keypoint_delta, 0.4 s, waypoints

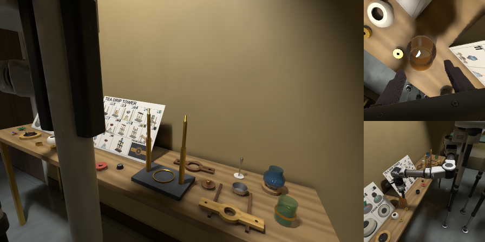R -582 299 858, 1 100 0, 84 0 54, 70. Base. Camera 432, 2 28 96, 100 -6 0

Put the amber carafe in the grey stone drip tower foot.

R492533505499500500499501500 B500500500
